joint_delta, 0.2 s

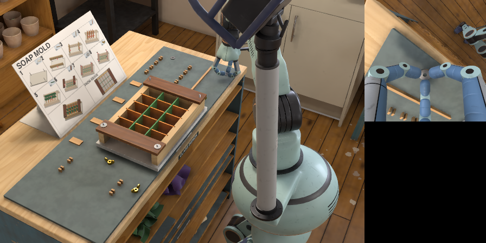R joints 51 36 99 9 41 -157, 303 -406 31, -1 0 -100, -16 99 0, 16, tips 0 -16 132, 14 8 132, -14 8 132. Torso joints 280. Base. Camera -285 1069 1168, 35 -66 -66, -88 -48 1

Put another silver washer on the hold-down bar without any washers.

R500497500499504501485t500502499i496498498m504498498
